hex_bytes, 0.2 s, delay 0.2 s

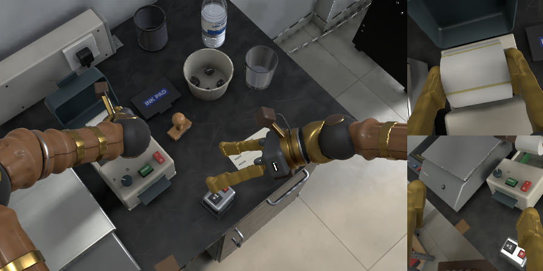R 31 752 283, -89 44 -7, 22 56 80, 100. L -208 864 419, -40 78 49, 76 -3 65, 63. Camera 1017, 0 91 41, 100 0 0

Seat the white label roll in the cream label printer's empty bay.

8008008008008008000007E97FE828800800800764
